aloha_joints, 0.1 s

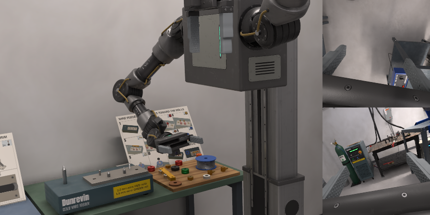R joints 38 43 -119 115 24 27 -147, 217 -31 1044, -2 99 11, 99 3 -12, 110. L joints -13 136 17 108 -72 42 127, 411 482 1386, 0 0 -100, 0 100 0, 110. Torso joints 935. Base. Camera 848 1226 1417, -40 -90 -17, -91 41 -5
[-0.223, 2.376, 0.289, 1.878, -1.256, 0.728, 2.213, 1.00, 0.668, 0.755, -2.080, 2.003, 0.421, 0.468, -2.559, 1.00, 0.935, 0.000, 0.000, 0.000]

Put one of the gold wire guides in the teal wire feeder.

[-0.224, 2.376, 0.288, 1.878, -1.255, 0.726, 2.214, 1.00, 0.475, 0.842, -2.066, 2.027, 0.525, 0.425, -2.543, 1.00, 0.935, 0.000, 0.000, 0.000]
